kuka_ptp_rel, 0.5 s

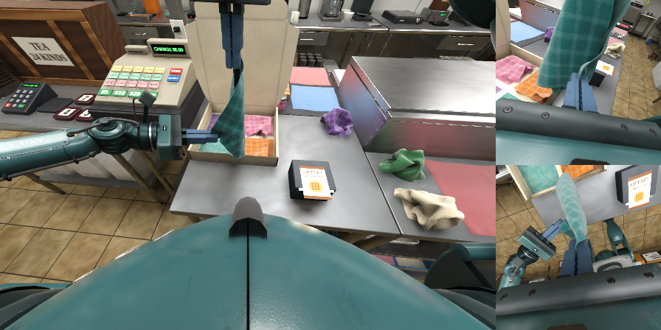R joints 119 5 -88 67 -58 105 78, 434 26 379, -10 3 -99, -18 -98 -1, 2. L joints 78 69 -94 121 -23 20 -84, 420 90 208, 26 -93 -25, -96 -27 0, 2. Torso joints 435. Base. Head 0 52. Camera 104 0 496, 62 0 -79, 0 -100 0

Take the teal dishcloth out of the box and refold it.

R: PTP_REL {A1 1.52, A2 1.09, A3 -2.36, A4 3.94, A5 1.85, A6 -0.95, A7 -17.07}
R: GRIP(0.0)
L: PTP_REL {A1 11.50, A2 2.50, A3 -5.60, A4 -0.76, A5 -9.41, A6 9.87, A7 12.14}
L: GRIP(0.3)
